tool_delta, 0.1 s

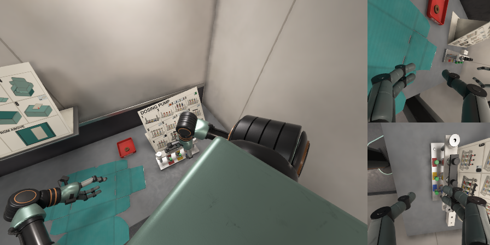R 2 621 338, -4 100 9, -47 -10 88, 53, tips 0 -35 145, 12 35 147, -12 35 147. L -387 669 185, 53 72 45, 57 -70 44, 53, tips 0 36 146, 12 -34 146, -12 -35 147. Base. Head -50 50. Camera 816, 0 77 64, 100 0 0

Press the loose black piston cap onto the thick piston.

R502474496502500500500t500500500i500500500m500500500 L501499499500500500501t500500500i500500500m500500500 B500500500
